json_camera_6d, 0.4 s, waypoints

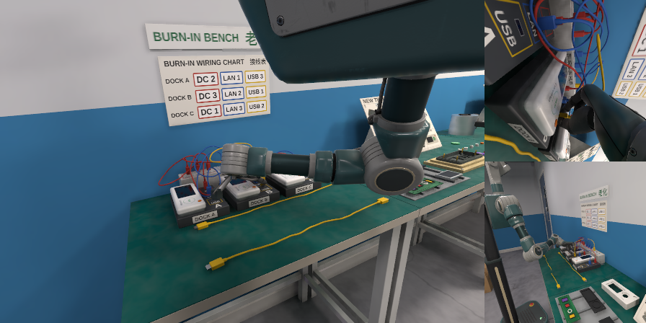R 62 60 735, 68 46 57, -44 -38 82, 0, tips 15 36 125, 17 56 126, 6 44 67, -10 41 59, -21 40 54. Base. Camera 345, -7 -95 -31
{"arm": {"position": [0.062, 0.060, 0.735], "rotation": [-0.592, 0.804, 0.056, -0.436, -0.378, 0.817], "gripper": 0.000, "thumb": [0.015, 0.036, 0.125], "index": [0.017, 0.056, 0.126], "middle": [0.006, 0.044, 0.067], "ring": [-0.010, 0.041, 0.059], "little": [-0.021, 0.040, 0.054]}, "base": [0.000, 0.000, 0.000]}

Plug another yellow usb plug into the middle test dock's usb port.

{"arm": {"position": [0.062, 0.065, 0.736], "rotation": [-0.593, 0.803, 0.055, -0.435, -0.377, 0.817], "gripper": 0.000, "thumb": [0.016, 0.047, 0.122], "index": [0.018, 0.045, 0.123], "middle": [0.007, 0.044, 0.065], "ring": [-0.010, 0.043, 0.058], "little": [-0.021, 0.041, 0.053]}, "base": [0.000, 0.000, 0.000]}
